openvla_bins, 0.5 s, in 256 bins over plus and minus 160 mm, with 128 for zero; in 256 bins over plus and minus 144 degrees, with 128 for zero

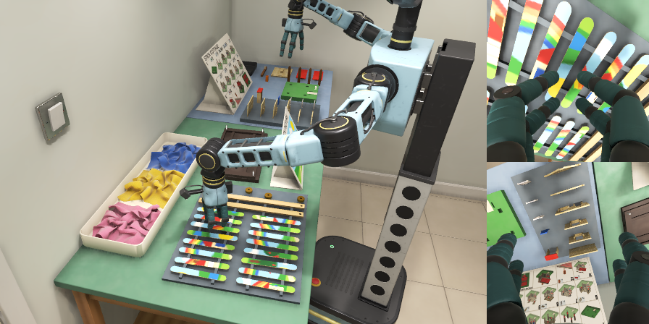R 206 -474 1574, -2 83 56, -48 48 -74, 112, tips 19 -66 131, 19 66 131, -19 66 131, -19 -66 131. L -79 163 1054, -2 83 56, -28 -55 79, 19, tips 19 18 131, 19 -18 131, -19 -18 131, -19 18 131. Base. Camera 798, 2 -83 -56

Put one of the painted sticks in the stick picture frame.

128 128 128 128 128 128 255 128 128 128 128 128 128 128 128 128 128 128 128 97 175 58 128 143 139 44 128 128 128 128 128 128 128 128 128 128 128 128 128 128 128
